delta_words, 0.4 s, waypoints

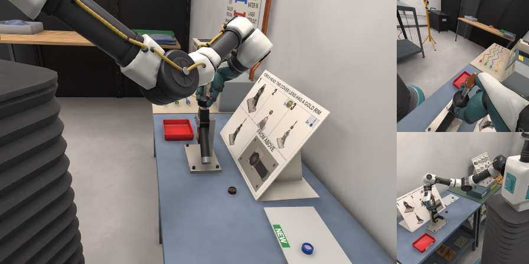R 39 300 856, -33 93 -18, -47 1 88, 35, tips 14 20 124, 24 70 125, 7 71 125, -10 40 65, -21 39 59. Base. Camera 507, 3 43 90, 100 -6 0

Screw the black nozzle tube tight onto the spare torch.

R right 1 near 3 cw 42 close 16t503525494i498486497m499488496r500500496l501500497 B500500500
